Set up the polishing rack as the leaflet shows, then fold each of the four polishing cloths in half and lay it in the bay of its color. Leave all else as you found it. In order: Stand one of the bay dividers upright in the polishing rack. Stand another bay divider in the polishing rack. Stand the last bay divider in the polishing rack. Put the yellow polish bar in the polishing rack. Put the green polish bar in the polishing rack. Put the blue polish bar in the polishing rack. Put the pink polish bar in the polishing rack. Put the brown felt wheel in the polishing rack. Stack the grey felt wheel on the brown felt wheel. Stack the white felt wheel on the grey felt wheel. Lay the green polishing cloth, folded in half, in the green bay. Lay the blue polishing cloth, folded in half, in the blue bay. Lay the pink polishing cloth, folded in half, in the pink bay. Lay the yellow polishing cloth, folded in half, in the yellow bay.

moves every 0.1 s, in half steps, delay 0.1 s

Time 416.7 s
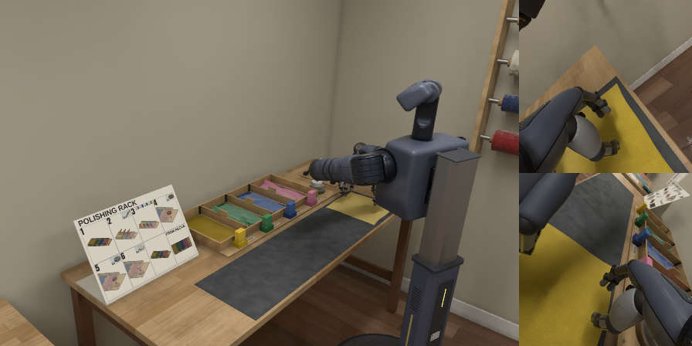C522 R620739781500600500432500427045t515517625i524577626m506577626r490541566l479539560e691684749 L652738753500600500432500427046t515484624i524423625m507423625r490460566l478461559e569676692

R503528500 L503534500e516542482
R500520500500498500500 L503526500500496500500e511530488
R500512500500498500500 Le505516494
L500502500
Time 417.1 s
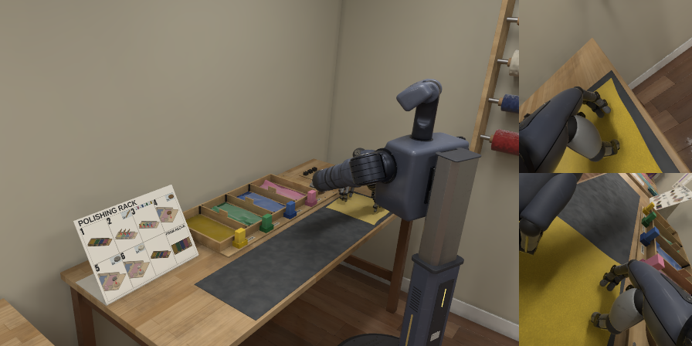C522 R620746780500600500434500424045t515517625i524577626m506577626r490541566l479539560e689686748 L653746753500600500435500424046t515484624i524423625m507423625r490460566l478461559e573686688

hold
hold
hold
R501502501 L499504501
R503506503 L497508503
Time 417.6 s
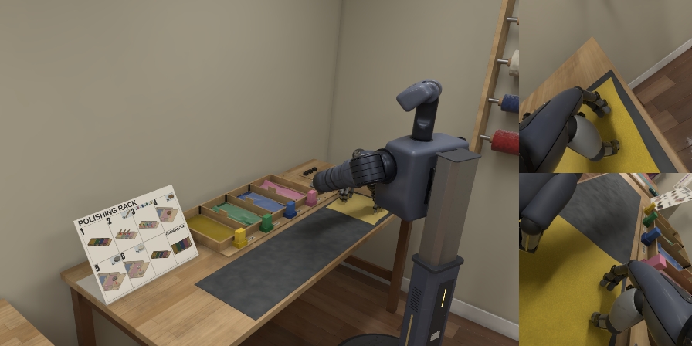C522 R620746781500600500435500424045t515517625i524577626m506577626r490541566l479539560e688686748 L653746753500600500435500424046t515484624i524423625m507423625r490460566l478461559e573687688

R501508501 L499508501
R500508500 L499508499
R499508499 L500508497
R500508497 L500508500
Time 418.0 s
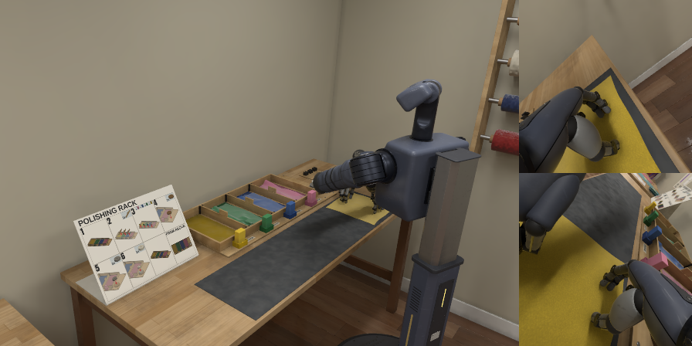C522 R621748781500600500435500424045t515517625i524577626m506577626r490541566l479539560e688686748 L653748753500600500435500424046t515484624i524423625m507423625r490460566l478461559e573687688

R500508500 L500508500
R500510500 L500510500
hold
Ri499501500 L499510501500500500500
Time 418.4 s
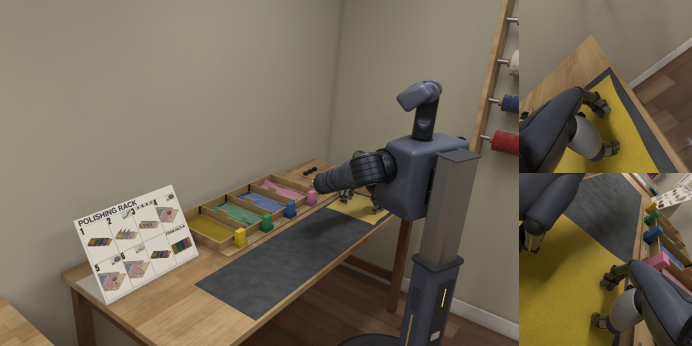C522 R621749781499600500435500424045t515516625i524577626m506577625r490541566l479539560e687686747 L653749753500600500435500424046t515484624i524423625m506423625r490460566l478461559e573688687

R501510501m500501500 Lt501499500
Li500500501
Lm500499501
hold
Rt500505500i500496500m500496500 Lt501495500i500504500m500503500
Ri500495500m500495500 Li500506500m500505500
Lm500505500
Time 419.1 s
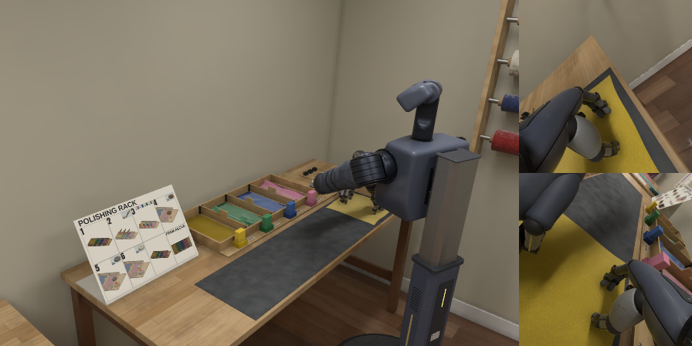C522 R621749781499600500435500424045t515516624i524577626m506577625r490541566l479539560e687686747 L653749753500600501435501424046t515485624i524424626m506424625r490460566l478461559e573688687

Rt500506500i500494500m500495500 Lt500499500i500506500m500505500
Rt500501500i500498500m500495500 Li500502499m500505500
Rm500495500 Lm500505500
Rm500495500 Lm500505500
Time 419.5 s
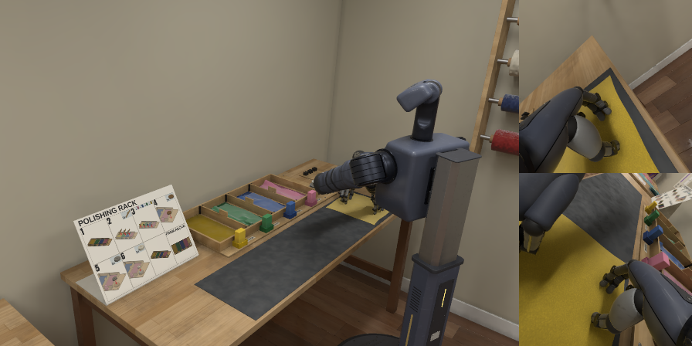C522 R621748781499600500435500424042t515516625i524576626m506570625r490541566l479539560e687686747 L653749753501600501435501424042t515485624i524425626m506430625r490460566l478461559e573688687

Rm500495500 Lm500506500
Rm500495500 Lt501492499i500503500m500504499
Rm500495500 Lt502480497i499509499m500509497r500499498l501500498
Rm500495500 Lt503469492i499514497m499514494r500500497
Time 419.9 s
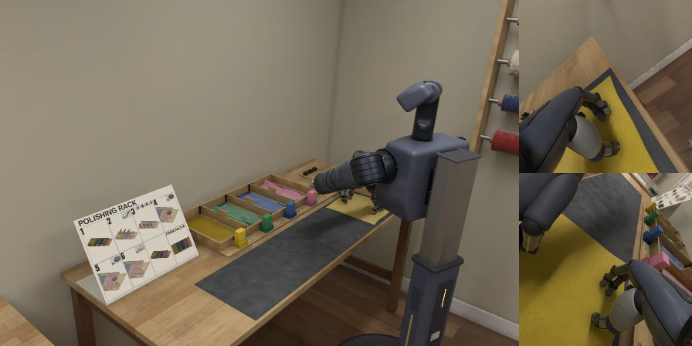C522 R621748781499600500435500424039t515516625i524576626m506564625r490541566l479539560e687686747 L653749753500600501435501424040t515484624i524427625m506431626r490460566l478461559e573688687

Rm500495500 Lt503467490i498514496m499514494l501499497
Rm500495500 Lt502476492i499513497m499511496r500500497
Rm500495500 Lt501489497i499511498m500508499r500500497l501500498
R499500501m500495500 L499500501500500500500t498518508i501494503m501493505r500500503l500501503
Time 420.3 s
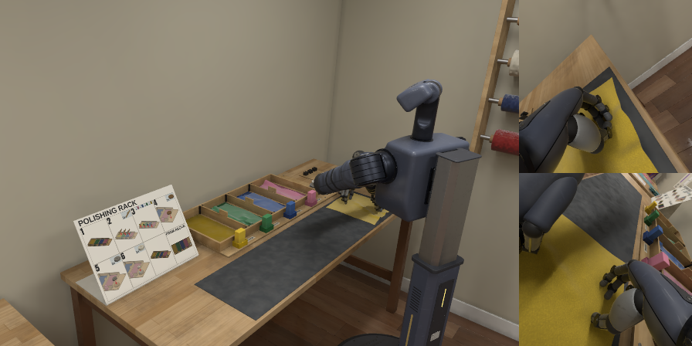C522 R621749781499600500435500424036t515516625i524576626m506558625r490541566l479539560e687686747 L653749753500600500435500424000t517452616i522441622m505447620r490460563l479460556e574688687

Rm500495500 Lt497515508i501491502m501496505
Rm500495500 Lt497511506i501491502m501498504r500500504
Rm500495500 Lt499500502m500502502
R500502500m500494500 Lt499499501m500503501
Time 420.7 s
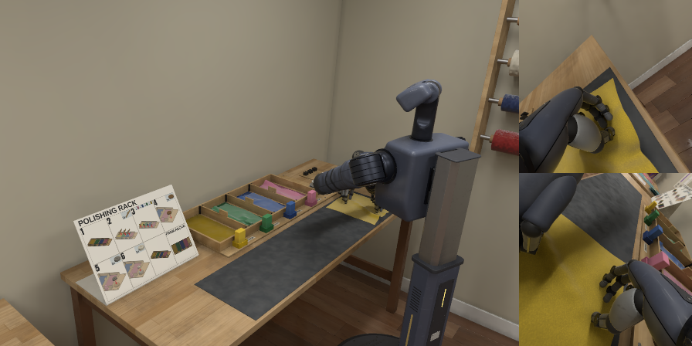C522 R620748781500600500435500424032t515517625i524575626m506553626r490541566l479539560e687686748 L653749753501600501435501424007t516463623i523436624m506445624r490460565l479461559e573688687

R500502500t500507499i500496499m500498498l500500499 Lt499497501m500504501
Rt501519496i499490498m499493495r500500498l500500498 Lt499496500m500505500
R501498501t502530492i498484496m499489492r500500497l500500497 L499500499t500496500m500500499
R500492500t503530490i498485496m499488493 L497492497t500495500i500499500m500499499
